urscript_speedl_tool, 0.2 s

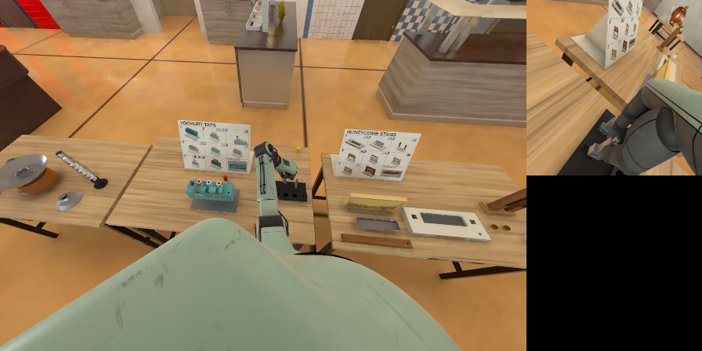R 124 799 555, 0 100 0, 100 0 6, 0, tips 20 45 148, 22 70 149, 8 53 82, -14 49 73. Base. Head 53 55. Camera 902, 0 82 57, 100 0 0

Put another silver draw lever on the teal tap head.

speedl(in_tool([-0.013, -0.066, -0.073, 0.00, 0.00, -0.74]), a=5)
rq_move(255)
set_thumb([0.000, 0.000, 0.000])
set_index([0.000, 0.000, 0.000])
set_middle([0.000, 0.000, -0.007])
set_ring([0.000, 0.003, -0.005])
set_base([0.000, 0.000, 0.00])
set_head([0.00, 0.00])
